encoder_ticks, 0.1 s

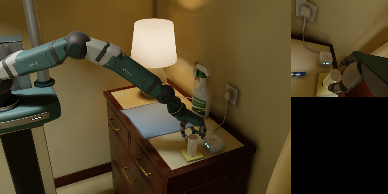R joints -64 62 66 14 15, 370 675 106, -13 10 -99, 63 78 0, 40, tips 15 9 124, 15 85 126, 7 43 74. Torso joints 723. Camera 1211 74 828, -80 37 -47, 42 91 -1
1325,2749,2797,2213,2223,40,15,9,124,15,85,126,7,43,74,723

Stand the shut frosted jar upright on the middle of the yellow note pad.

1325,2708,2824,2227,2224,41,15,8,124,15,85,126,7,43,74,723
